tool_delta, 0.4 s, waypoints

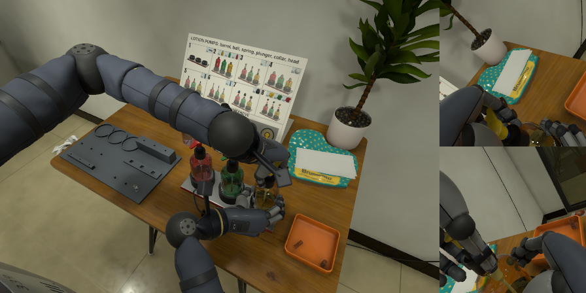R 105 521 330, 46 34 82, 87 0 -49, 53, tips 16 12 124, 23 81 126, 7 81 125, -10 43 56, -22 42 50. L 108 464 335, 1 100 -1, -80 0 -60, 21, tips 14 -28 124, 21 -65 126, 4 -64 125, -13 -58 121, -28 -60 110. Base. Camera 604, -1 72 69, 100 1 0

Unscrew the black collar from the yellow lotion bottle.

R500500500500500500486t504544486i498476495m499479495r500500500l500500500 L500500501500499404486t504472490i499518494m500509497r500500500l500499500 B500500499
